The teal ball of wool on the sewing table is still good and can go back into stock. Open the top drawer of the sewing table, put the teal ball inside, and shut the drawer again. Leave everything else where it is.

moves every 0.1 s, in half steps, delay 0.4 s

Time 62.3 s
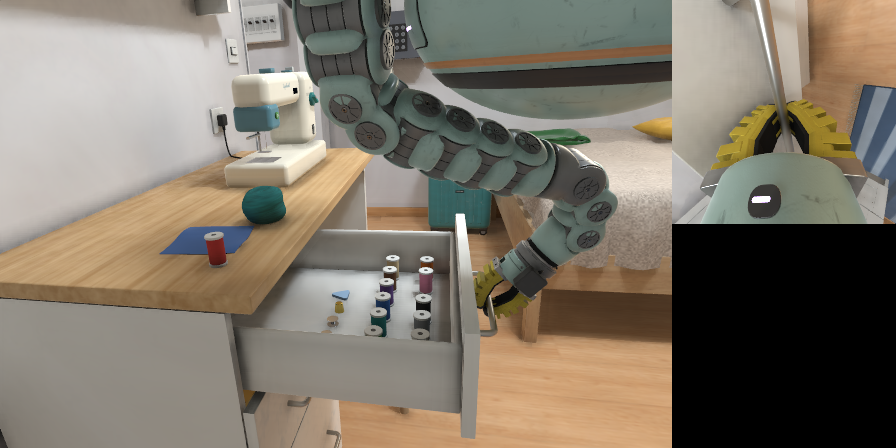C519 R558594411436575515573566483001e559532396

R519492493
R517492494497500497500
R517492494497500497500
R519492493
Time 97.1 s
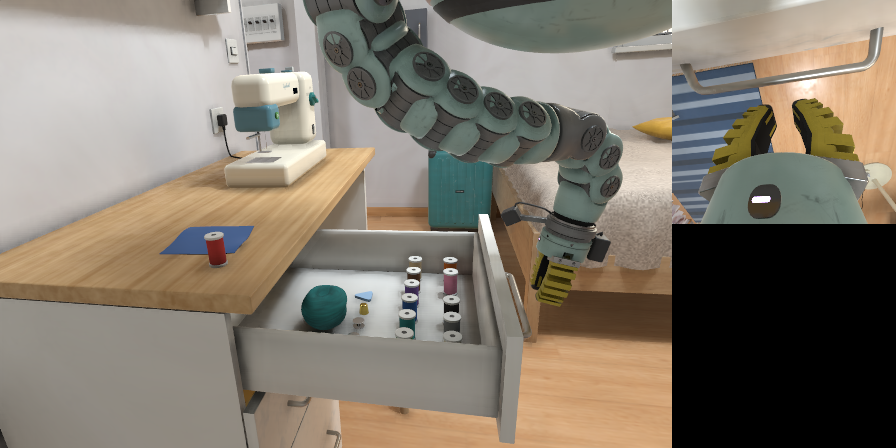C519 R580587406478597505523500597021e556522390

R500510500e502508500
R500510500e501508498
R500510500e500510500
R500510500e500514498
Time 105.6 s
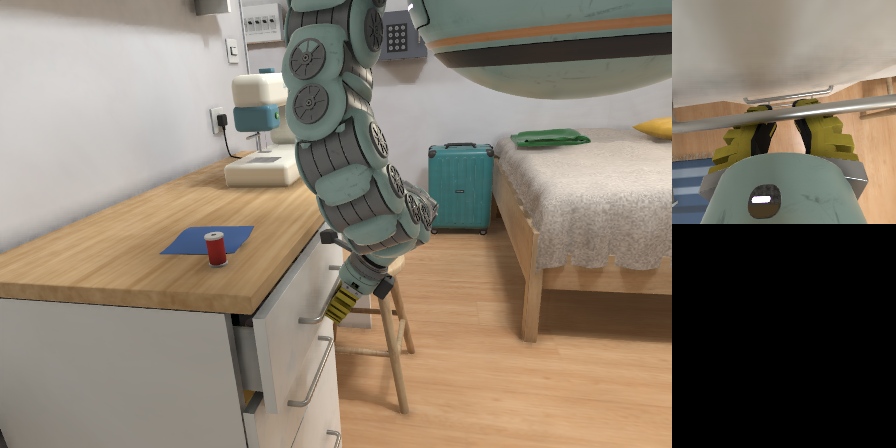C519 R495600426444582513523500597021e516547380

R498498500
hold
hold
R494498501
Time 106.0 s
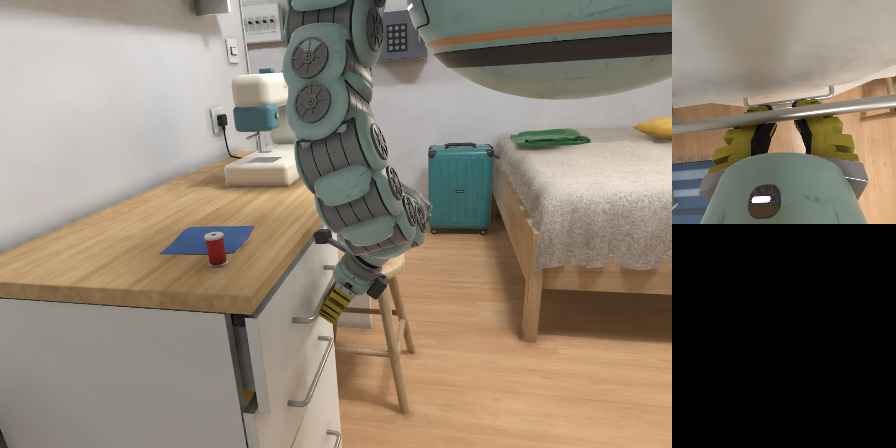C519 R493600427444582513523500597021e515547380

R492498502
R488500503
R488500503
R488498503
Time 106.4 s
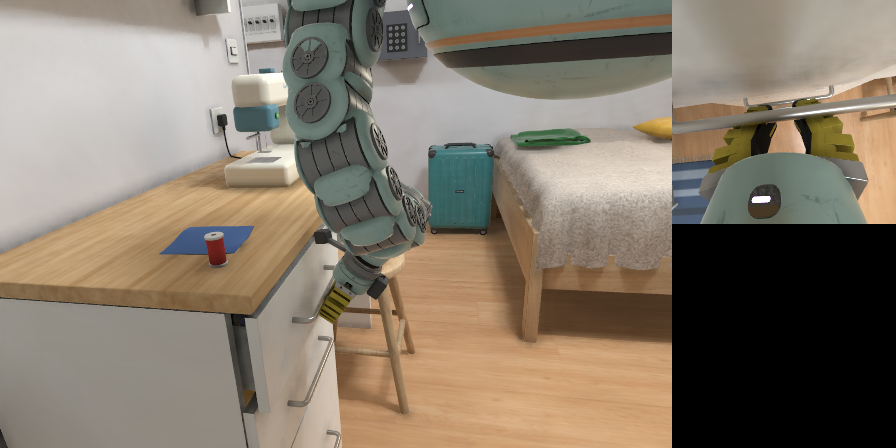C519 R493600427444582513523500597021e515547380

R490498502
R490498502
R491498504
R491498504
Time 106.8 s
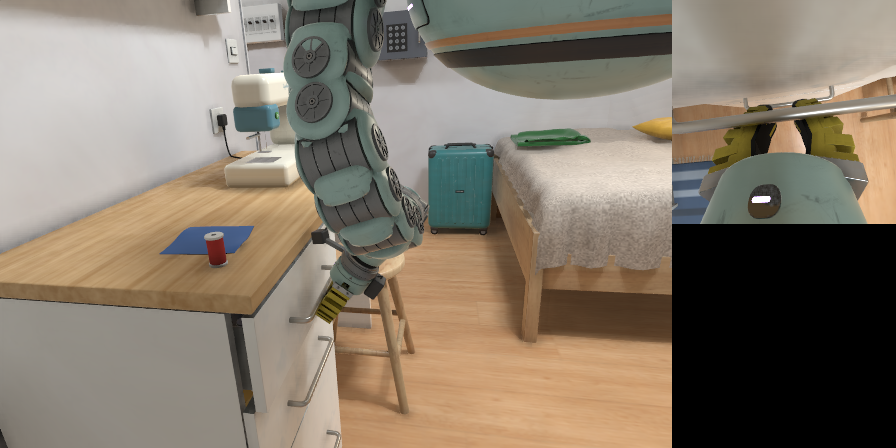C519 R491600427444582513523500597021e514547381

R491498504
R488498503
R490500500
R490500500
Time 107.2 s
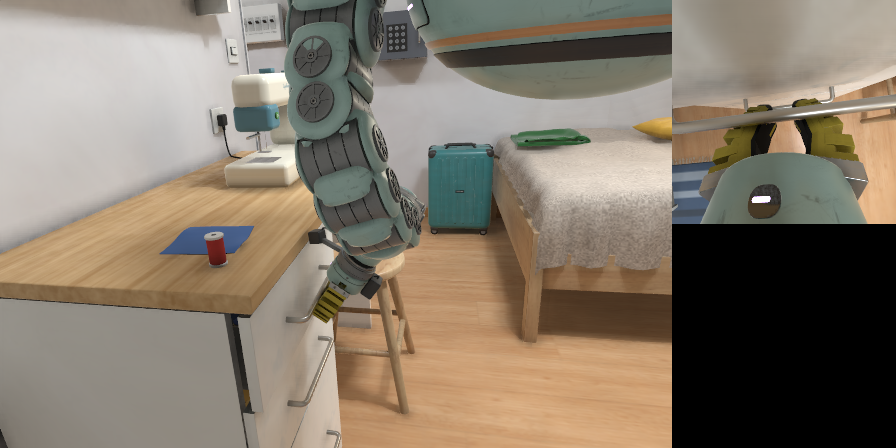C519 R490600427444582513523500597021e514547381

R492500500
R494498501
R492498502
R493500504
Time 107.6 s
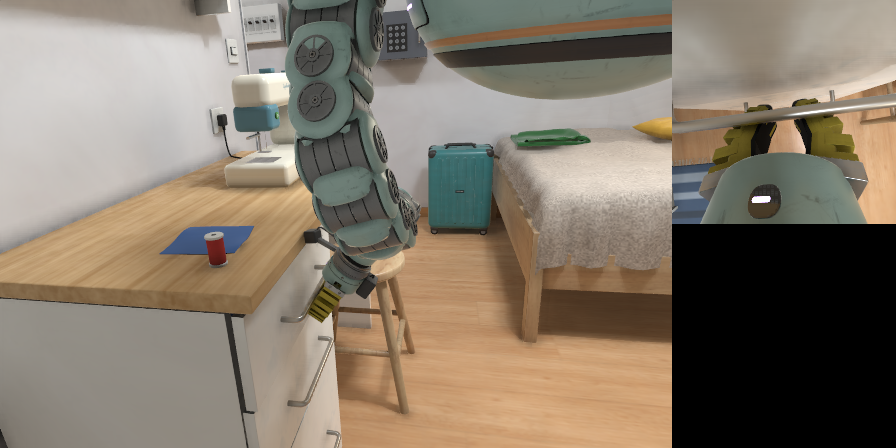C519 R488600428444582513523500597021e513547381

R492500502
R491498504
R489498505
R484496504
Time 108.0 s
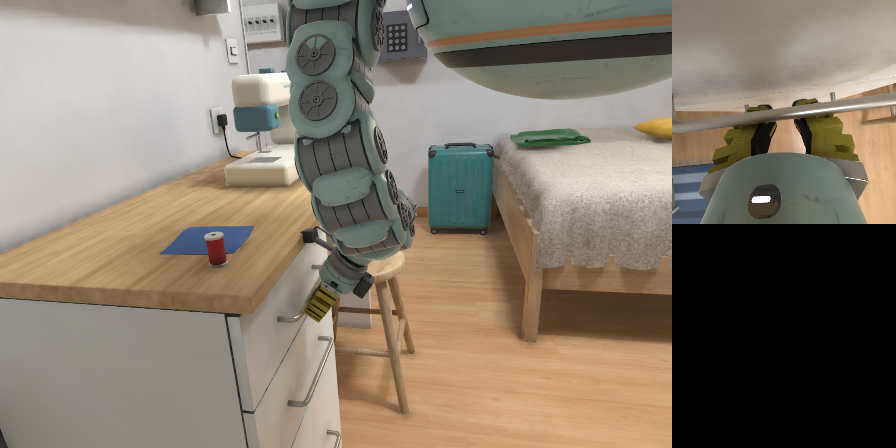C519 R487600428444582513523500597021e512547381

R482496504
R494498501
hold
hold
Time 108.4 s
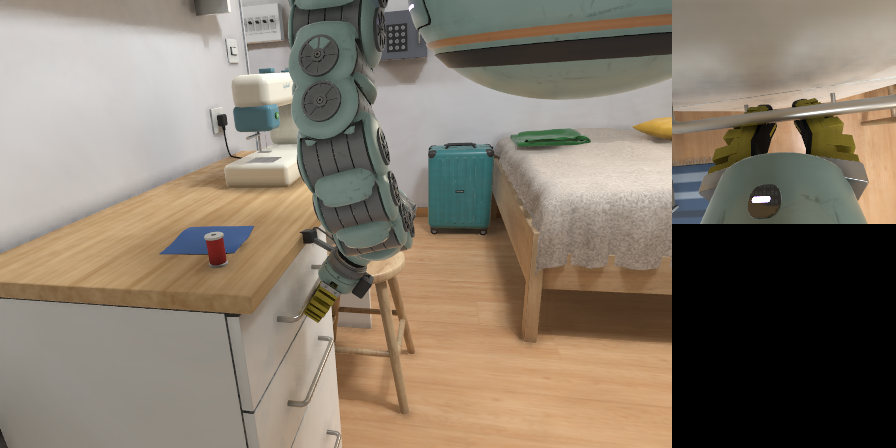C519 R487600428445582513522500597021e512548382

hold
hold
hold
R506496501
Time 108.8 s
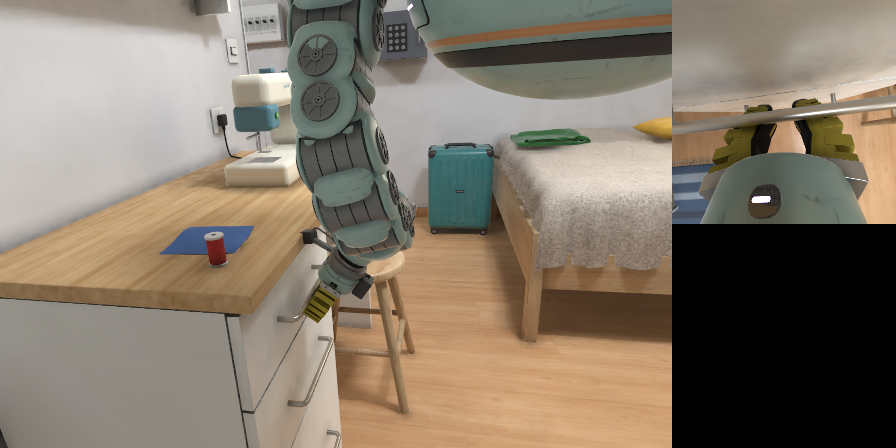C519 R486600428444582513522500597021e512548381

R520496497500500498540
R533498492499500496540
R540500488499500496540
R545496489499500494540
R546492493499500494540
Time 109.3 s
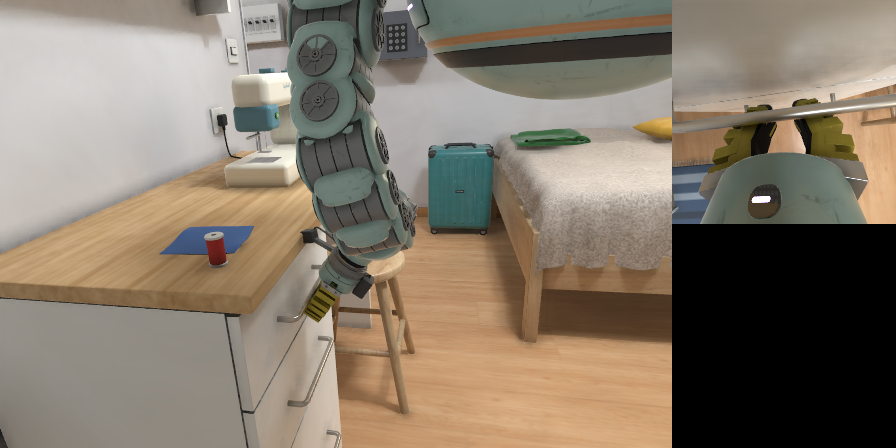C519 R488599428444582513522500597021e513547381

R548492493499500494540
R550494492499502496540
R549492490499500496533
R549490490497500495500
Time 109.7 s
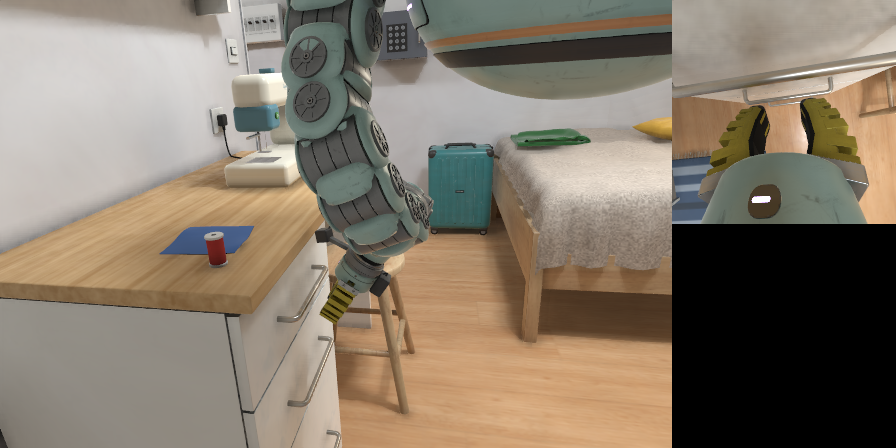C519 R497599426447584512522500597045e518545380

R547486491497500495500
R543486492499500494500
R544486496e533482499
R543486498499500496500e535482502
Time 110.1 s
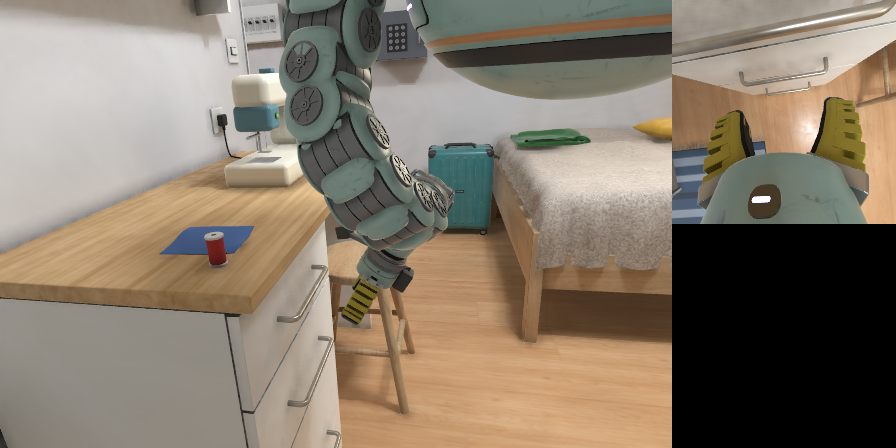C519 R507597424450586512523500597078e523543379

R539488499e533480500
R528490497500500498500e528480497
R516494496500500498500e520486497
hold
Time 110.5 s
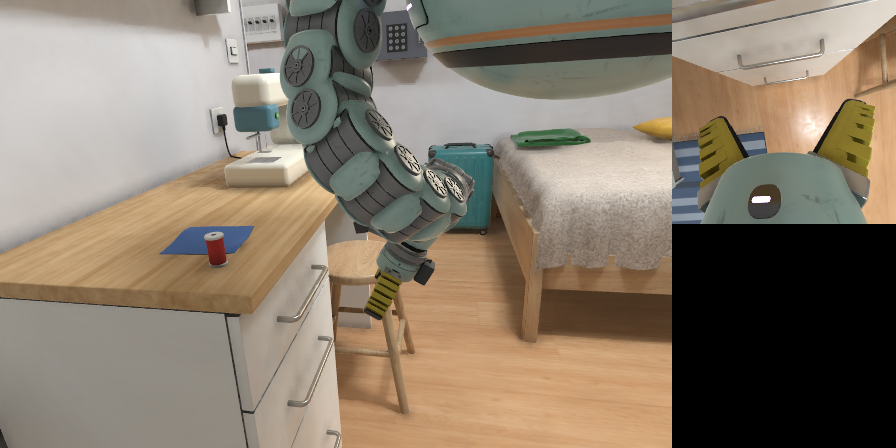C519 R515594423453587511523500597087e527540378

R500498500
hold
hold
hold
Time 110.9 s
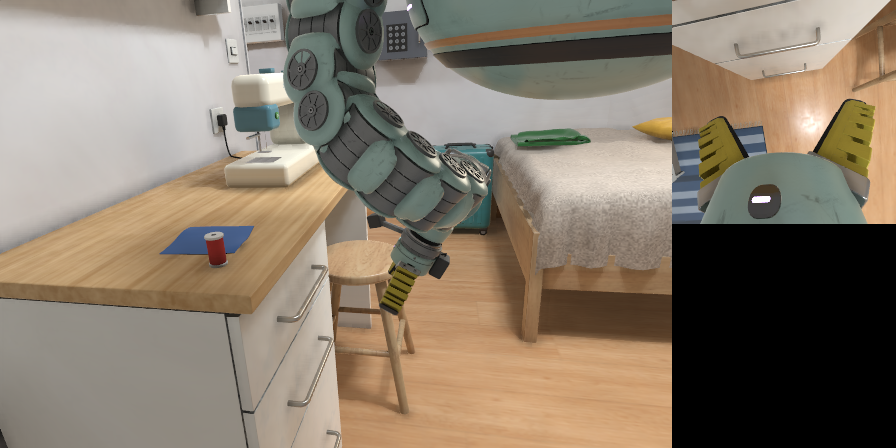C519 R520592422454588511523500597087e533537378

hold
hold
hold
hold
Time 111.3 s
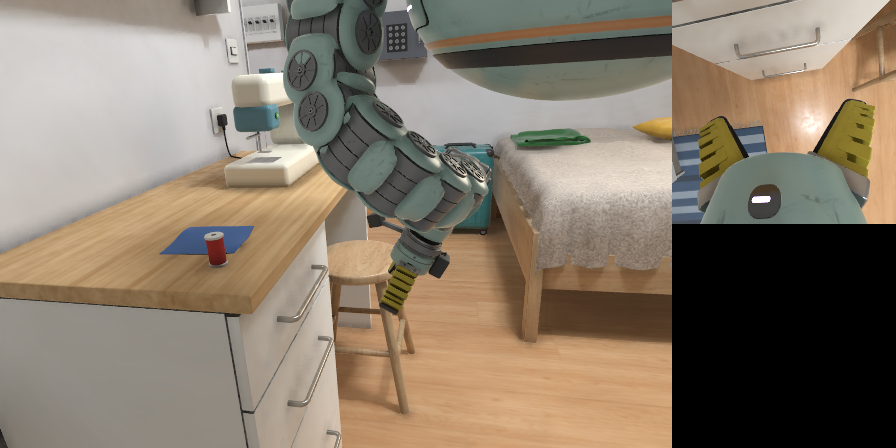C519 R520592422454588511523500597087e533536378

hold
hold
hold
hold
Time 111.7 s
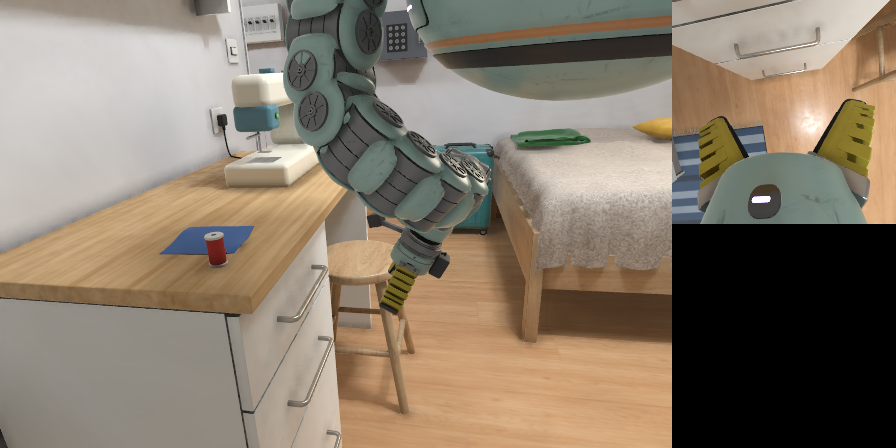C519 R520592422454588511523500597087e533537378

hold
hold
hold
hold
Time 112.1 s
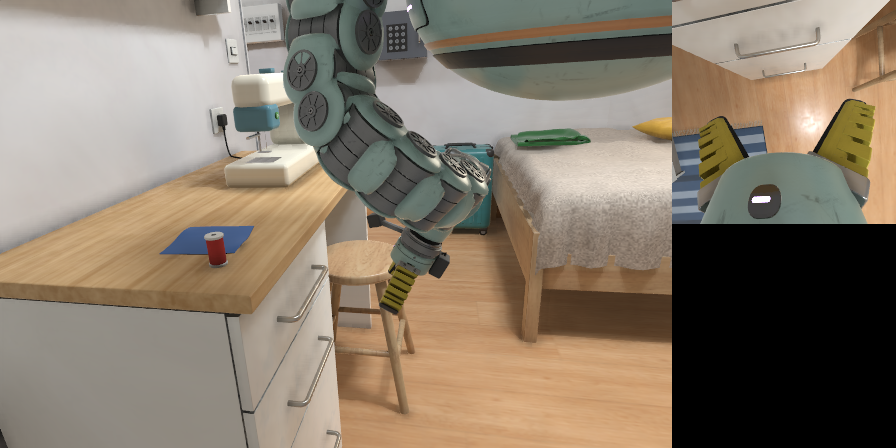C519 R520592422454588511523500597087e533537378

done
